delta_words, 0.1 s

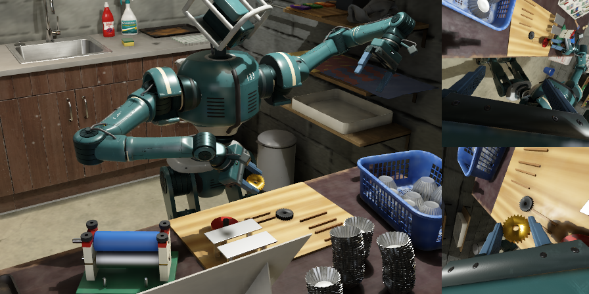R 100 712 1320, 68 66 31, -18 56 -81, 49. L 478 505 1625, -51 79 -35, -72 -61 -32, 110. Base. Camera 851, 0 42 91, 100 0 0

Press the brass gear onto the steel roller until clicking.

R left 56 up 15 near 25 tipaway 11 cw 13 tipleft 7 close 10 L right 0 tipaway 0 B500500500
